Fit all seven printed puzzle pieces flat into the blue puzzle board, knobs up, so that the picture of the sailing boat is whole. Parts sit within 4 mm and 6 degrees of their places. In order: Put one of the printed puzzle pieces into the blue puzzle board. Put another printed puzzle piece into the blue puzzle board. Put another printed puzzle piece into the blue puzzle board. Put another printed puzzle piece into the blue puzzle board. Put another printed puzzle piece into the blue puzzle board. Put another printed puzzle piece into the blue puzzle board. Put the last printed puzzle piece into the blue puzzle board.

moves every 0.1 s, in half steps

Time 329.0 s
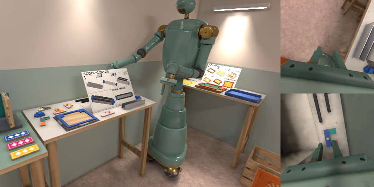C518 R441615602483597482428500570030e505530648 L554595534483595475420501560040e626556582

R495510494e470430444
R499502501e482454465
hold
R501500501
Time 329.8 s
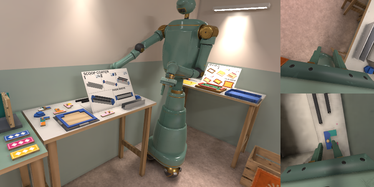C518 R440616602482597482428500570030e501520640 L554596534482595476420501560040e626556582

Re492486488 L500504500
Re497496494 L501504501
Re499500499
Re499500499 L503500500
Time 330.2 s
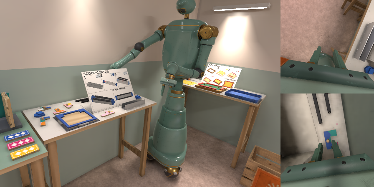C518 R440616602482597482428500570030e500518639 L554596534482595476420501560040e626556582

R500500500e499502499
hold
hold
R500500500500500500492
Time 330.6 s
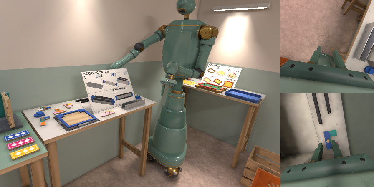C518 R440617602482597481428500570030e500518639 L554596533482595476420501560040e626557582

R500502500e510534523
R499502501
hold
L500500500
hold
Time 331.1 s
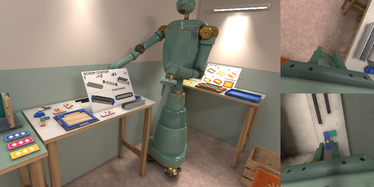C518 R440617602482597481428500570022e501522642 L554596533482595476420501560040e626556582

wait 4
R500500500
hold
R501500501
hold
hold
R499494499e507520513
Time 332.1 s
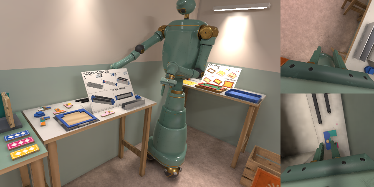C518 R440617602482597482428500570022e501522642 L554596533482595476420501560040e626556582

R499486499
R499474501
R497462500501502501500
R497454497e506522527
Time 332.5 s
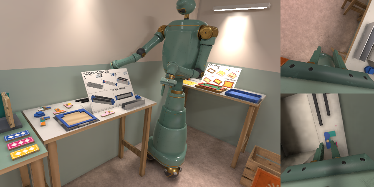C518 R439610601481597482429499570022e505531649 L554596534482595476420501560040e626557582

R497450494
R496452496
R497458497
R497470497
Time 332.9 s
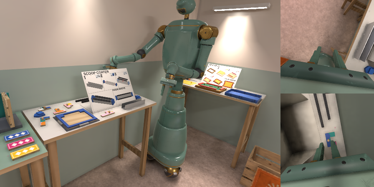C518 R438601600481597482429499570022e506533652 L554596534482595476420501560040e626557582

R499482499
hold
hold
hold
R501498499
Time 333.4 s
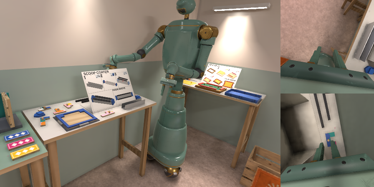C518 R438600600482597482429499570022e506533653 L554596534482595476420501560040e626557582

hold
R500508500e502510496 L500508500e499510501
R501524501e503528494 L500524500e499524501
R501540501e503542494 L501538501e500538500
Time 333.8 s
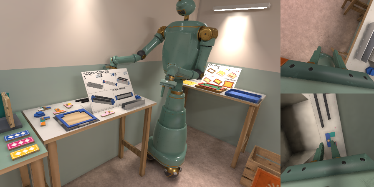C518 R438603600482597482429499570022e506536652 L554600534482595476420501560040e626559582

R500550500e502544493 L501550501e503542497
R500550500e500544494 L500548500e503542497
R500542500e502544496 L500544500e501540499
R501538501e503546497 L500538500e500540500
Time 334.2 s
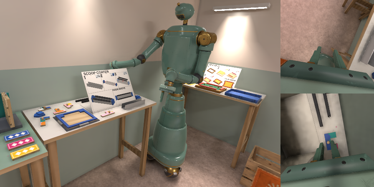C518 R438614600482597482429499570022e507545651 L554611534482595476420501560040e626568581

R500536500e501546499 L501536501e499540501
R500538500e501546499 L500536500e499542501
R500538500e503548497 L500538500e497542500
R500528500e506550497 L500528500e496542501
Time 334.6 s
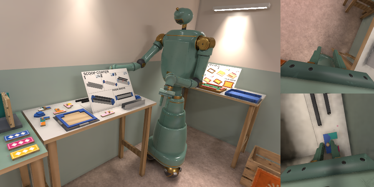C518 R438622600482597482429499570022e507556651 L554619534483595476420501560040e626576581

L500512500
hold
hold
hold
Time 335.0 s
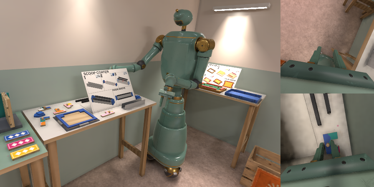C518 R438622600482597482429499570022e508559651 L554619534482595476420501560040e626579582

hold
R500500500500500500496
R501502501
R501506501
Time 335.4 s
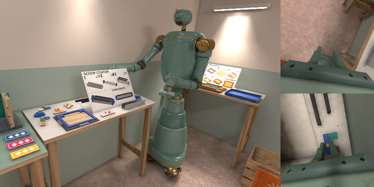C518 R438623600482597482429499570018e508559651 L554619534482595476420501560040e626579582

R501512501
R500512500499500499500
R500510500
R500506500
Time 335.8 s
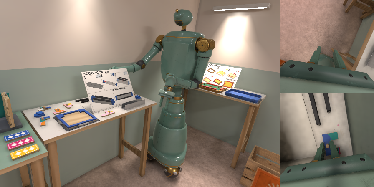C518 R438625600482597482429500570018e507559650 L554619534482595476420501560040e626579582

R501506501
hold
R500502500
R500502500
R500502500
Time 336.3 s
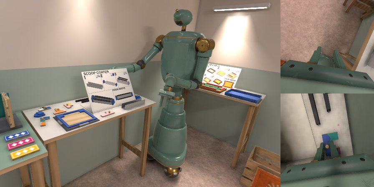C518 R438626600482597482429500570018e507559650 L554619534482595476420501560040e626579582

R501504501
R500500500
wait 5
R503500500
R503498500
